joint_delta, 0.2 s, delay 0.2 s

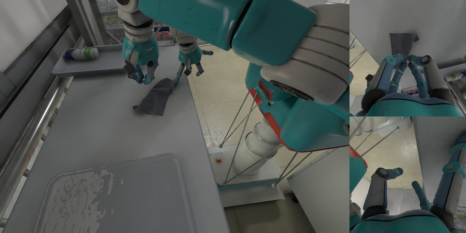R joints 117 44 -92 97 125 -99 132, 388 -136 947, -26 -26 -93, 52 -85 10, 31, tips 0 -22 123, 99 0 106, 0 22 123, -96 0 108. L joints 126 27 -99 48 -49 86 76, 570 31 1054, 10 -15 -98, 85 53 1, 8, tips 0 10 123, 10 0 123, 0 -11 123, -11 0 123. Torso joints 312. Camera 523 410 1328, -6 -64 -77, -99 12 -2

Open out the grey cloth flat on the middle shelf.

R494492493484509483494501t500500500i498500500m500500500r500500500 L499510501519501492506510t500508500i507500500m500493500r493500500
